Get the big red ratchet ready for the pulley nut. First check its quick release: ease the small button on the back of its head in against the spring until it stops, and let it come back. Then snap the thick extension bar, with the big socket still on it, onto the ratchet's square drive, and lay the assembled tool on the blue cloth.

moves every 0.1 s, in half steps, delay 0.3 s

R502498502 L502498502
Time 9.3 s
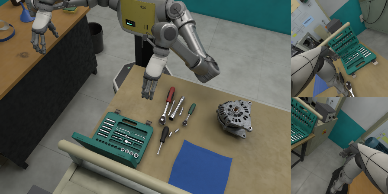C554 R387676459500600500461500408104t509490633i525612635m507613635r489613631e349677538 L506687403500600500539500592104t509510633i525388635m506387635r489387631e576699439

hold
R502500502
Re500498502 L500500502e502498502
Re499496504 Le505496505
Re499494504 Le505494507
Re499494506 Le506496508
Re499490506 Le506494508
Re498490508 Le508492510
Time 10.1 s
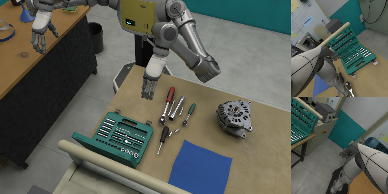C554 R387676458500600500461500408104t509490633i525612635m507613635r489613631e349676538 L506687403500600500539500592104t509510633i525388635m506387635r489387631e577698439

Re498488508 Le509488512
Re498486510 Le511488513
Re498486510 L502500502e509488512
R500500500e500486510 Le509488512
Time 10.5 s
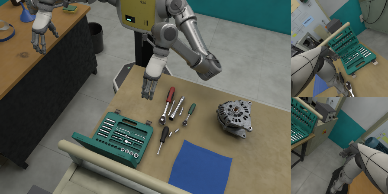C554 R387676458500600500461500408104t509490633i525612635m507613635r489613631e348673540 L506687403500600500539500592104t509510633i525388635m506387635r489387631e579696442

Re500486508 Le509486514
Re500486510 Le509486514
Re500486510 Le509484514
Re500486508 Le507484514
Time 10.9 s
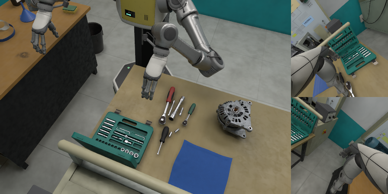C554 R387677458500600500461500408104t509490633i525612635m507613635r489613631e348670542 L506687403500600500539500592104t509510633i525388635m506387635r489387631e581694444

R502498502e502486509 L502498502e507484514
Re502486509 Le507484514
Re502486509 Le505486513
Re503490507 Le504488511
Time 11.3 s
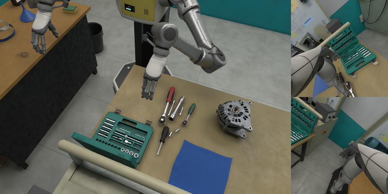C554 R387677458500600500461500408104t509490633i525612635m507613635r489613631e348666545 L506687403500600500539500592104t509510633i525388635m506387635r489387631e583690447

Re501492504 Le502490509
R500496502e502494502 L502496502e501492504
Re502494500 Le499494504
hold
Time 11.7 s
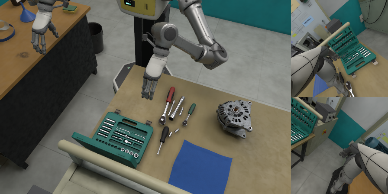C554 R387676458500600500461500408104t509490633i525612635m507613635r489613631e348663547 L506687403500600500539500592104t509510633i525388635m506387635r489387631e585687450

R502498502
hold
hold
hold
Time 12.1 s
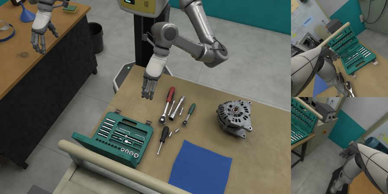C554 R387676458500600500461500408104t509490633i525612635m507613635r489613631e348662548 L506687403500600500539500592104t509510633i525388635m506387635r489387631e585685451

Ri499500500m500497500
Ri497500500m499479497r499486501
Ri494500500m499449481r499458493
Ri493500499m500442455r500436464
Rm501461452r501449445
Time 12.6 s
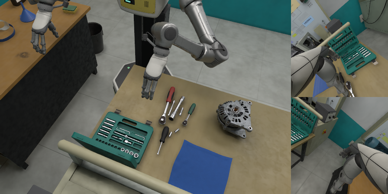C554 R387676459500600500461500408104t509490633i524612635m507610635r489613631e348662548 L506687403500600500539500592104t509510633i525388635m506387635r489387631e585686451

Rm501486467r502475454
hold
Rm500499496r501499493
Rr500501495
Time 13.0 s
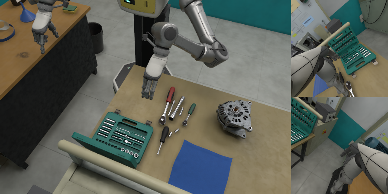C554 R387676459500600500461500408074t509490633i517612634m506548588r488544587e348662548 L506687403500600500539500592104t509510633i525388635m506387635r489387631e585685451

R506500499498498500500t501505501i500492502 L502500502500502500500t500497501i500503501m500503500r500503500
R518502492492490498500t501508501i499488502 L505506503500508500500t501494501i500506501m500506500r500506500
R532508485489482495500t502510500i500486501 L511514507500516500500t501491500i500509500m500509500r500509500
R544512477485478493500t502510500i500489500 L516520510500524500500t502490500i500510500m500510500r500510500
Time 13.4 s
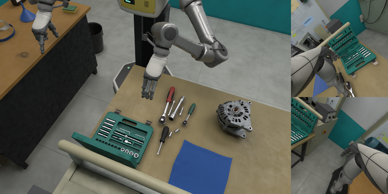C554 R387676458500600500461500408073t509490633i517612634m506547581r489543572e348662548 L506687403500600500539500592104t509510633i525388635m506387635r489387631e585685451

R552514471481474492500t502510500i500490500 L518524512500528502500t502491499i500509499m500511500r500511500
R554516469479470491500t502510500i500496500 L520528511500528502500t502491500i500509500m500511500r500511500
R554516469478470491500t502510500i500496500 L520528511500530500500t502490500i500510500m500511500r500511500
R552516471478470491500t501504500i500496500 L520528513500530500500t502489500i500511500m500511500r500511500
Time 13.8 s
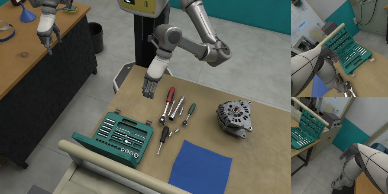C554 R395679454505600492474493404052t511503634i517595636m506547581r489543571e349666547 L508690404500600500551500586084t511499634i525399636m506398635r489398631e590687454

R552516469478470491500t501503500 L520526513500530500500t502489500i500511500m500511500r500511500
R554516469478470491500t500505500i500494500m500500499r500500499 L518528512500530500500t502489500i500511500m500511500r500511500
R554518469479472491500t500499500i500500499r501500500 L518528512500530502500t501491501i500511500m500511500r500510500
R554518469479472491500t500498500i500499500r500500501 L520528513500530502500t501491501i500511500m500511500r500510500
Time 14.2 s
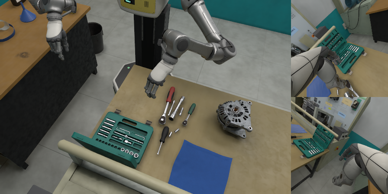C554 R407682446514597479495479402040t512512634i516589636m506547581r489543571e352676547 L512697407500600500569500573057t513486634i525413636m506413635r489412631e597688460

R553518467478470491500t500499500i500502500r500500501 L520528513500530500500t501491500i500506500m500505500r500505500
R553516467478470491500 L520526511500530500500t501496500i500505500m500505500r500505500
R552518469479470491500 L518526510502530500500t501496500i500504500m500503500r500504500
R552518469479470491500 L518528512502530500500t500495499i500504499m500502499
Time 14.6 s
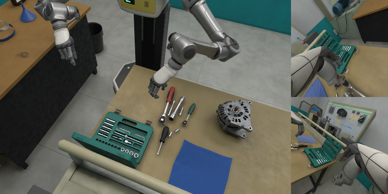C554 R419686439525592469514465407038t512512634i516587635m506547580r490543572e357685545 L516703409500600499584500555032t514474635i525426636m506427635r489426631e604689466

R553518467478470489500 L518528512500530500500t500499500i500501500m500501500r500501500
R553518467478470489500 L520526513500530500500t500499500i500501500
R553518467479470491500 L520526513500530500500t500493498i500504499m500502500
R553518467479470491500 L518528512500530500500t500499500i500499500m500501500
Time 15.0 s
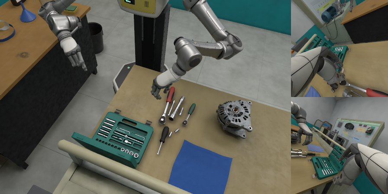C554 R431689431538585463531451419038t513514634i516588635m506547580r489543572e361690542 L520710411500600500594500535021t515468634i525431635m506430635r489430631e608688469

R551518467479470491500 L518528512500530500500i500499500
R549518466479472491500 L518526512500532500500
R549516464479472491500e533498444 L518526512500532500500
R551516465479472491500e564540443 L518526512502530500500
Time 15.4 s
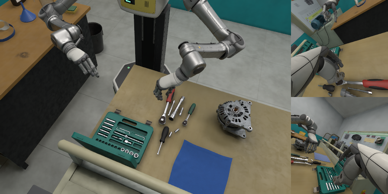C554 R444694423554575462545436438037t513514634i516588635m506547580r489543572e364688533 L524717414500600500600500510019t516466634i525431635m506431635r489430631e611687472

R553514467479470491500e587562444 L518526512502530498500
R553514467479470491500e595556442 L518526512500528498500
R548514470481472492500 L516524512500526500500
R540512476485478494500 L512518511500522500500
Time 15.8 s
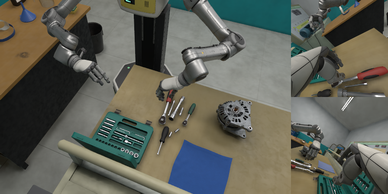C554 R454697416565567463551426456037t513514634i516588635m506547580r489543572e371690525 L528722416499600500599501489020t516467634i525431635m506431635r489430631e612687472

R528508484489484495500 L508512508500516500500
R514502493
hold
hold
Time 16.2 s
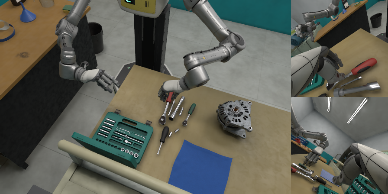C554 R465700410575558468553419476037t513514634i516588635m506547580r489543572e389699514 L531727417499600500596501471020t516467634i525431635m506431635r489430631e611687472

hold
hold
hold
hold
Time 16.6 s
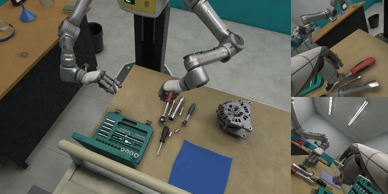C554 R466700409576557469553418478037t513514634i516588635m506547580r489543572e392699511 L531728418499600500595501470020t516467634i525431635m506431635r489430631e611687472

R497496505 L499496504
hold
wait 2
L495524505
L490552508500502498500
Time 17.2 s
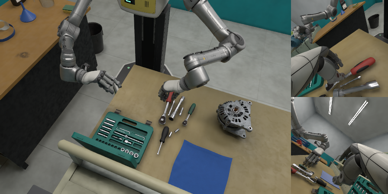C554 R466700409576557469553418478037t513514634i516588635m506547580r489543572e392699512 L531728418499600500595501470020t516467634i525431635m506431635r489430631e611687472

L490566508
L492564506
L495552505
L497534503
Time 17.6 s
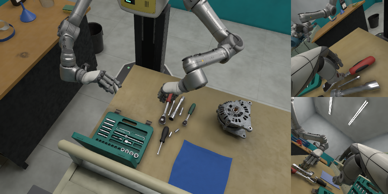C554 R466700409576557469553418478037t513514634i516588635m506547580r489543572e392699512 L531733418500600501595500469020t516468634i525431635m506431635r489430631e610690472

L499518504
hold
hold
hold
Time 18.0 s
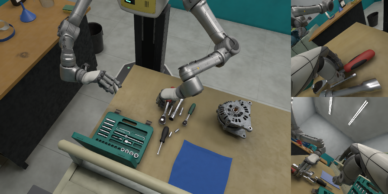C554 R466700409576557469553418478037t513514634i516588635m506547580r489543572e392699512 L529745419500600501595500469021t515468634i525431635m506431635r489430631e608695474

L504498501i500501500m500502500r500502500
L508494500i500504500m500505500r500505500
L508494500r500505500
Li500504500m500505500r500505500
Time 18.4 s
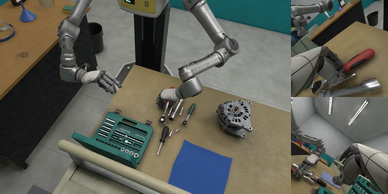C554 R466700409576557469553418478037t513514634i516588635m506547580r489543572e392699512 L530745419500600500595500469021t515468634i525431635m506431635r489430631e608695474

Li500504500m500505500r500505500
Li500505500m500500499r500505500
L500498502t500496499i500501499m500501499r500505500
Lt501485496i499506497m500504498r500503499
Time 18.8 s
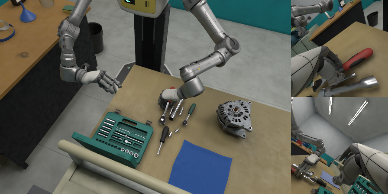C554 R466700409576557469553418478037t513514634i516588635m506547580r489543572e392699512 L531745418500600500595500469016t516468634i525435635m506436636r489435632e608695475

Lt503474491i498512495m500508497r500505498
R504498501 L500480502t503468486i497516493m499509496r500507497
R511498498 L500454502t503470486
R519500496 L487428503500500508500t503469487i498517493m499510496
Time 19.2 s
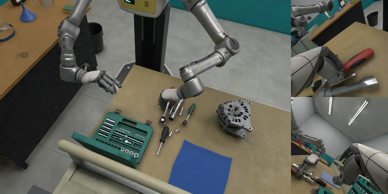C554 R466700409576557469553418478037t513514634i516588635m506547580r489543572e392699512 L531745418500600500595500469009t516464633i525439634m507438635r489439632e608695475

R524500495 L472410508504502517500t503470487i498519492m500510496
R527502492 L458416511511504525500t503470487r500504498
R531502491 L448432511513504532500t503469486
R533504489 L442446513514504536500t503469486
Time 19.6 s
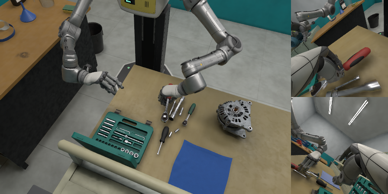C554 R469701408576557469553418478037t513514634i516588635m506547580r489543572e395699510 L528732419494600502595506468007t516462633i524439635m506439635r489440631e610691473

R533504489e523492479 L442448513514504536500t502469486r500502499
R533502491 L442448513514504536500t502469486
R528500492 L443448514512504536500t502469486
R524500493 L450454513511504533500t502469486
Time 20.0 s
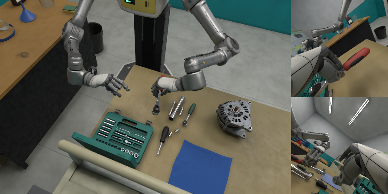C554 R477702405576557469553418478037t513514634i516588635m506547580r489543572e399698507 L515720421470595512589532467007t516462633i522438635m506440635r488442630e605694471

R520500494 L458464511510502527500t502469486
R511500496 L472476508507502516500t502469486
R506498501 L488486506503502507500t501469486
Lt501469486r500502500
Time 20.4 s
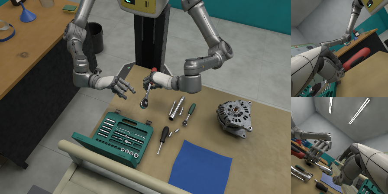C554 R482703403576557469553418478037t513514634i516588635m506547580r489543572e404698504 L504711424449584521578555469007t516463633i522439635m506440635r488441631e598700470

Lt501469486
L500496502t501469486
Lt501469486r500503499
Lt501469486m500509495
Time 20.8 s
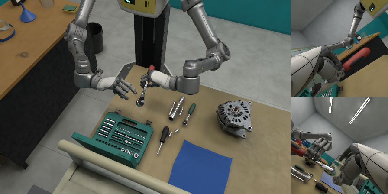C554 R483703402576557469553418478037t513514634i516588635m506547580r489543572e404698504 L502709424447582522576558469007t516463633i522439635m506440635r488441631e597701470

Lt500469486
Lt500469486
Lt500469486i500518492
R502498500500498500500 Lt500469486
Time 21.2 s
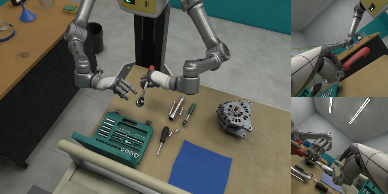C554 R483703402576557469553418478037t513514634i516588635m506547580r489543572e404698504 L502710424447582522576558469007t516463633i522439635m506440635r488442631e597701470

R512506492502492500500 Lt500469486
R526514485506488501500 Lt500469486i498516493
R535520481507488504500 Lt500469486
R539522484505488503500 Lt500469486
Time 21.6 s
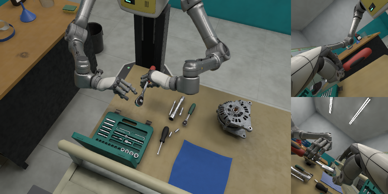C554 R483703402576557470553418478037t513514634i516588635m506547580r489543572e405698503 L502710424447582522576557469007t516463634i524439635m507440635r488441632e597701470

R533520491504492501500 Lt499469486
R526516496 Lt499469486
R512508501 Lt499469486
Lt499469486
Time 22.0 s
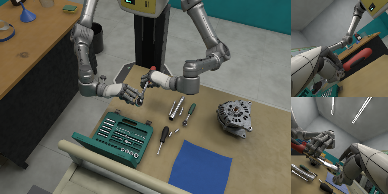C554 R491708398578559480556420480037t513514634i516588635m506547580r489543572e415692495 L502710424447582522576557469007t516463634i524439635m507440635r488441632e597701470

Lt499469486
Lt499469486
Rt500501500i500498500 Lt499469486
Rt501504500i500495500 Lt499469486
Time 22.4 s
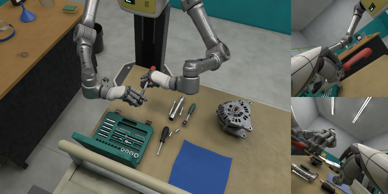C554 R494710397578560481556420480037t513514634i516588635m506547580r489543572e420691493 L502710424447582522576557469007t516463634i524439635m507440635r488441632e597701470

Lt499469486
Ri500495500 Lt499469486
Rt501502500i500495500 Lt499469486
Rt500502500i499495500 Lt499469486
Rt501503500i500495500 Lt498469486
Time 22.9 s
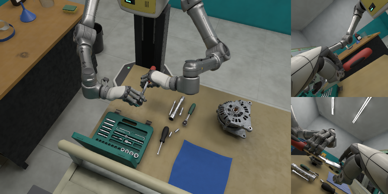C554 R494710397578560481556420480032t513517634i516583635m506547580r489543572e419691493 L502710424447582522576557469007t516463634i524439635m507440635r488441632e597701470

Rt501503500i500495500m500500501 Lt498469486
Rt501504500i500494500 Lt498469486
Rt501504500i500495500 Lt498469486
Rt501504500i500494500 Lt498469486
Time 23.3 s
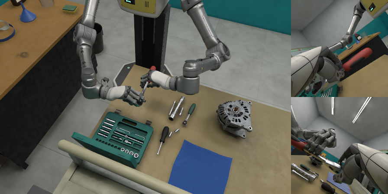C554 R494710397578560481556420480025t514520634i516577636m507547580r489543572e419691494 L502710424447582522576557469007t516463634i524439635m507440635r488441632e597701470

Rt501504500i500494500 Lt498469486
Rt499500500i500498499 Lt498469486
Rt500507499i501493498m500500499r500500498 Lt498469486
Rt501513497i502487496m500500496r500500497 Lt498469486
